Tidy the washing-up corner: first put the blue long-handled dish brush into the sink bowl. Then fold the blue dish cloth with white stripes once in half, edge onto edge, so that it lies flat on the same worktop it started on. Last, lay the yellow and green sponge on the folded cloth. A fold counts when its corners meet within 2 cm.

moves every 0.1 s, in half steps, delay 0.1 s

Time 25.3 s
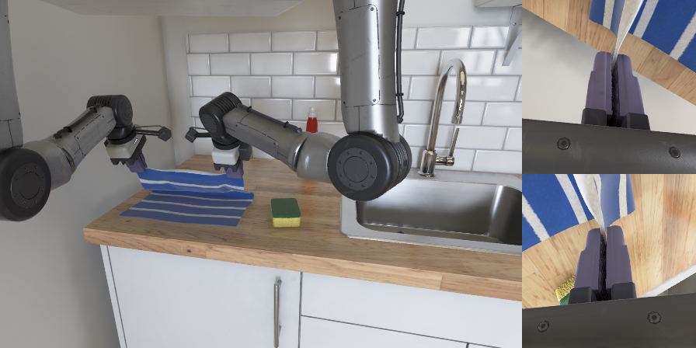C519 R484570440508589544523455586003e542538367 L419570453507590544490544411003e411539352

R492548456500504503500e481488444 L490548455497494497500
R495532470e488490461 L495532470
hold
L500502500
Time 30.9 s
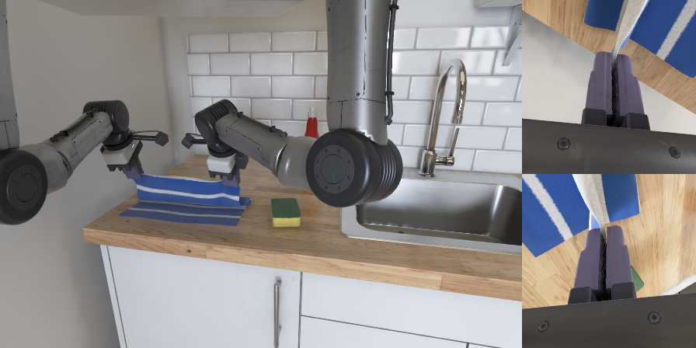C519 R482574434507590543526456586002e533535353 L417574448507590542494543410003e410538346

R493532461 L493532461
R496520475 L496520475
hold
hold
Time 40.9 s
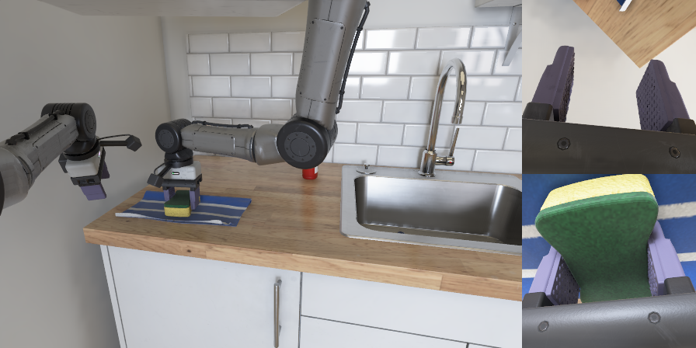C519 R450589441500600500401500513053e523537407 L407569424494590543521543412054e418531323

hold
hold
hold
hold
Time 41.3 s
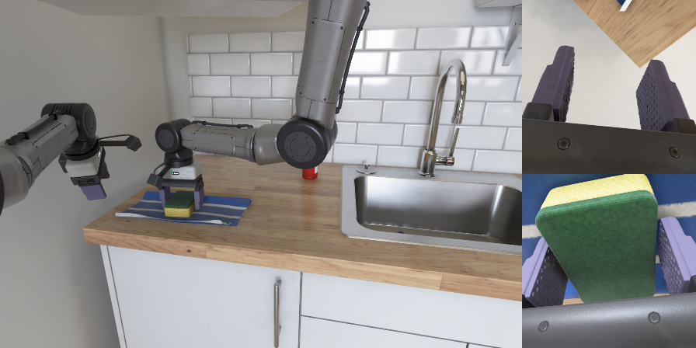C519 R450589441500600500401500513082e523537407 L407569424494590543521543412054e418531323

hold
R503494500
R503466500e509498508
R503438497e513498510
R512422484
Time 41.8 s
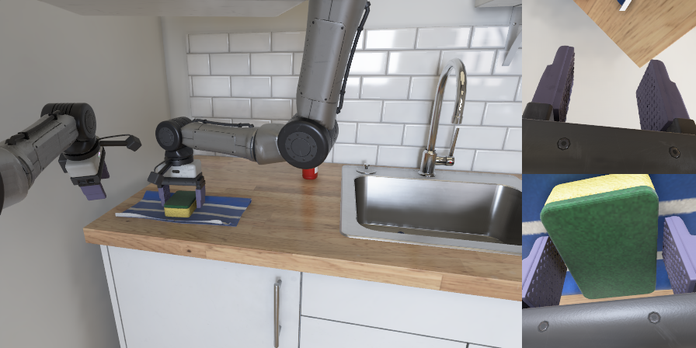C519 R450586441500600500401500513082e524536407 L407569424494590543521543412054e418531323

R529426464500500500500
R549444439
R563464422
R570474415
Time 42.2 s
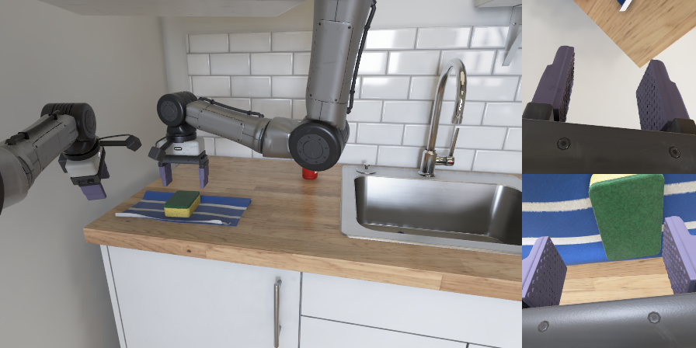C519 R455571434499600501401499513082e531538404 L407569424494590543521543412054e418531323

R570476415e574502448
R559480429
R544486448
R523492470
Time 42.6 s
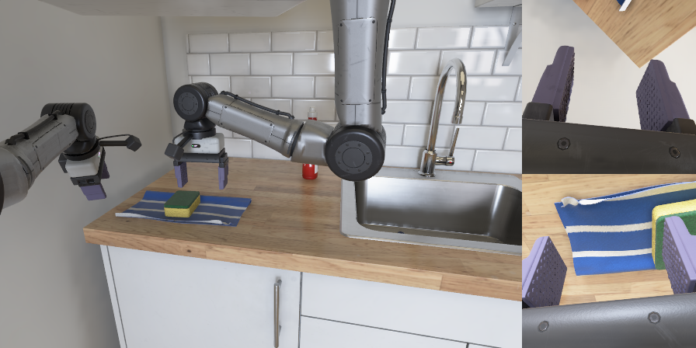C519 R469566418499600501401499513082e545538393 L407569424494590543521543412054e418531323

hold
hold
hold
hold
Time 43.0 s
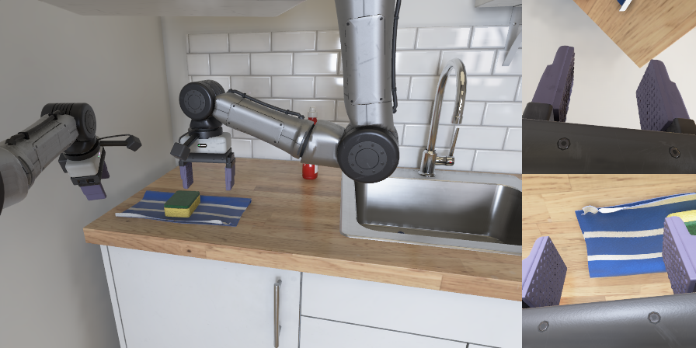C519 R472565414500600500401499513082e548538390 L407569424494590543521543412054e418531323

hold
hold
hold
hold
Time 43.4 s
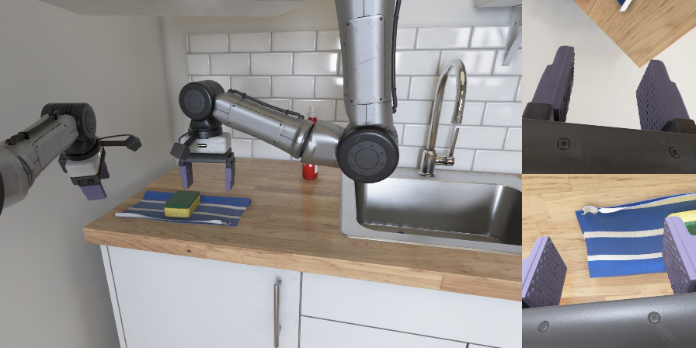C519 R472565414500600500401500513082e548538390 L407569424494590543521543412054e418531323

hold
hold
hold
hold
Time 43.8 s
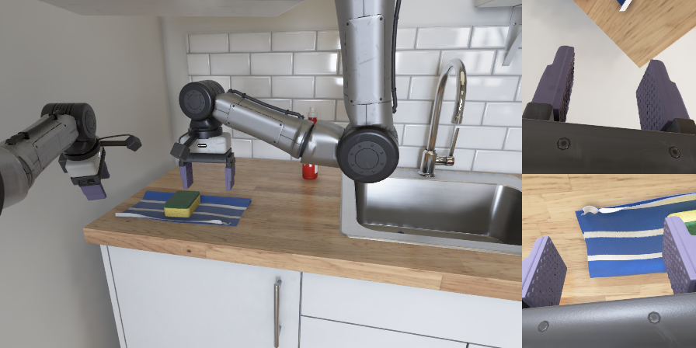C519 R472565414500600500401500513082e548538390 L407569424494590543521543412054e418531323

done
